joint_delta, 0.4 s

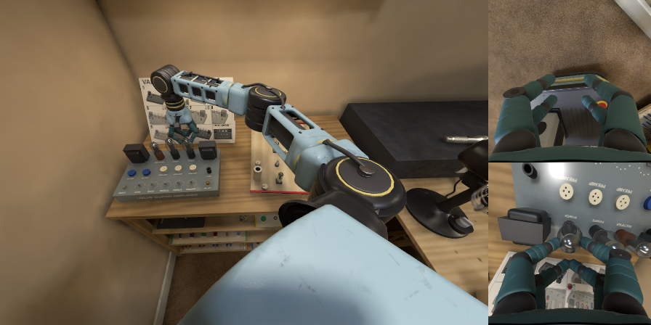R joints 84 33 -78 57 82 -93 -33, 604 -258 967, 1 2 -100, 56 83 2, 23, tips 18 -18 129, 19 21 130, -19 5 126, -19 -6 126. L joints -1 30 -87 42 -152 13 50, 50 316 417, -10 0 -100, 98 -17 -10, 40, tips 19 28 131, 19 -28 131, -19 -28 131, -19 27 131. Torso joints 703. Base. Head -47 50. Camera 101 -55 1399, 44 -47 -77, -73 -68 0

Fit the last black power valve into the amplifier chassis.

R501505500513495498508516t500490501i500509501m500516503r500485503 L498502503503495501502499t500500500i500500500m500499500r500501500 B500500500
